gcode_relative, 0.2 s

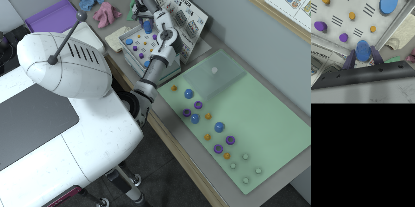R 636 523 197, 1 1 -100, -66 75 0, 44. Base. Camera 175 -487 1261, 19 47 -86, 83 -55 -12

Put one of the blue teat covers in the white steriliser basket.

G91 G1 X-0.4 Y-1.3 Z-10.0 A0.0 B0.0 C0.0 S33.8
